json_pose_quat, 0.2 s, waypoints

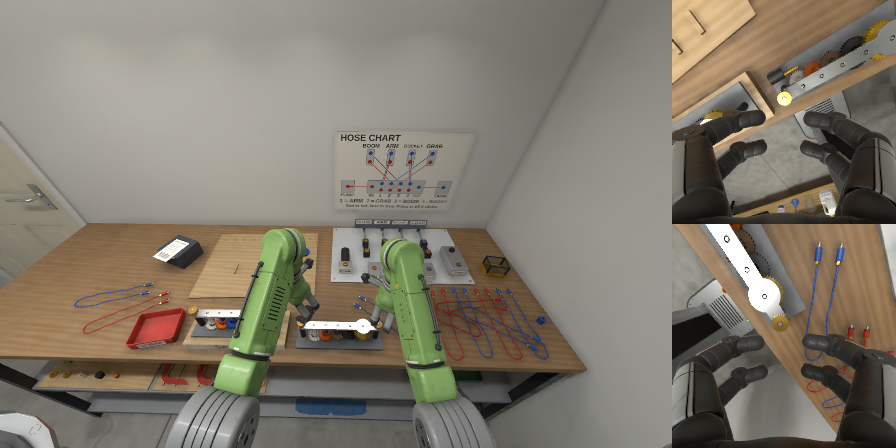R 482 -132 147, 0 0 -100, 87 -50 0, 37, tips 18 -27 130, 18 26 131, -18 26 131, -18 -26 131. L 475 128 178, 0 0 -100, -50 -87 0, 37, tips 18 26 130, 18 -26 131, -18 -26 131, -18 26 131. Base. Camera 119 3 789, 77 3 -63, 3 -100 0
{"right": {"position": [0.482, -0.132, 0.147], "rotation": [0.001, -0.866, -0.500, 0.002], "gripper": 0.037, "thumb": [0.018, -0.027, 0.130], "index": [0.018, 0.026, 0.131], "middle": [-0.018, 0.026, 0.131], "ring": [-0.018, -0.026, 0.131]}, "left": {"position": [0.475, 0.128, 0.178], "rotation": [0.001, -0.966, 0.258, 0.002], "gripper": 0.037, "thumb": [0.018, 0.026, 0.130], "index": [0.018, -0.026, 0.131], "middle": [-0.018, -0.026, 0.131], "ring": [-0.018, 0.026, 0.131]}, "base": [0.000, 0.000, 0.000]}

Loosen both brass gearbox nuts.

{"right": {"position": [0.481, -0.132, 0.127], "rotation": [0.000, -0.866, -0.500, 0.001], "thumb": [0.018, -0.027, 0.131], "index": [0.018, 0.027, 0.131], "middle": [-0.018, 0.027, 0.131]}, "left": {"position": [0.476, 0.128, 0.156]}}
